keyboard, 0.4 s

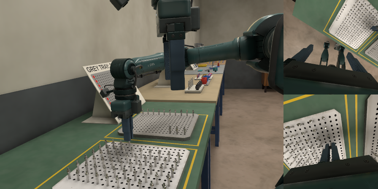R -59 259 659, 0 100 0, 36 0 93, 7. L 53 50 393, 0 100 0, 3 0 100, 110. Base. Camera 319, -1 19 98, 100 7 0

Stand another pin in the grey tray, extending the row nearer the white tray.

R> d30 r28 w34 x7
